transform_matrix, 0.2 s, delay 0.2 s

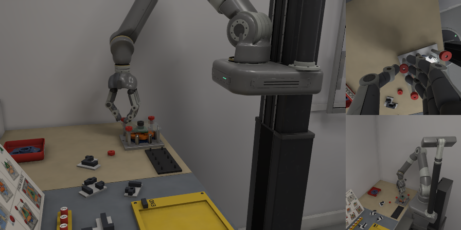R 481 -195 97, 0 0 -100, -97 24 0, 21, tips 0 -22 176, 30 16 178, 0 22 180, -30 17 178. Base. Camera 500 1081 467, -16 -95 -28, -99 16 2
matrix: -0.244 -0.970 -0.001 0.481 -0.970 0.244 -0.003 -0.195 0.003 0.000 -1.000 0.097; gripper: 0.021; thumb: 0.000 -0.022 0.176; index: 0.030 0.016 0.178; middle: 0.000 0.022 0.180; ring: -0.030 0.017 0.178
base: 0.000 0.000 0.000

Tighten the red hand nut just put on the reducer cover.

matrix: -0.762 -0.647 -0.003 0.481 -0.647 0.762 -0.001 -0.197 0.003 0.001 -1.000 0.096; gripper: 0.005; thumb: 0.000 -0.013 0.172; index: 0.030 0.015 0.176; middle: 0.000 0.015 0.176; ring: -0.030 0.015 0.176
